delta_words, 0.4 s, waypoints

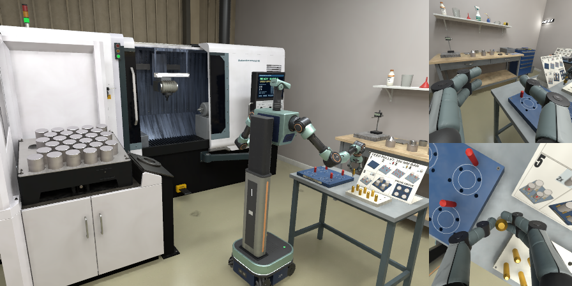R 1145 774 2203, 13 94 33, 90 3 -43, 10, tips 0 -15 145, 12 9 146, -12 15 146. L 771 598 2704, 100 0 1, 1 1 -100, 66, tips 0 42 145, 12 -41 147, -12 -41 147. Base. Camera 926, 0 25 97, 100 -2 0

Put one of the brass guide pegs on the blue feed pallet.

R left 42 down 6 away 95 tipaway 1 ccw 1 tipleft 1 close 10t500507497i500496498m500493497 L left 1 tipaway 0 open 1t500501500i500499500m500499500 B500499500
